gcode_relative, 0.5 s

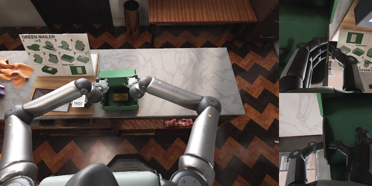R 650 -107 1019, 68 1 -74, -1 100 0, 0, tips 0 -8 129, 23 78 145, 0 8 130, -23 87 141. L 633 101 1030, 68 3 -73, -4 100 0, 0, tips 0 13 144, 23 -3 144, 0 -2 146, -23 -1 145. Base. Camera 156 -100 1940, 40 -2 -92, -4 -100 1

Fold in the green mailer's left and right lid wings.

T1 G91 G1 X4.9 Y-13.2 Z0.1 A1.9 B1.1 C18.4 S0.0
T1 M100 (thumb) 0.0 -13.6 10.2
T1 M100 (middle) 0.0 20.9 15.8
T1 M100 (ring) 0.0 -1.2 0.7
T2 G91 G1 X4.6 Y18.5 Z1.8 A-2.5 B0.8 C-18.4 S0.0
T2 M100 (thumb) 0.0 24.2 12.9
T2 M100 (index) 0.0 -12.1 6.2
T2 M100 (middle) 0.0 -13.1 6.9
T2 M100 (ring) 0.0 -10.6 5.4
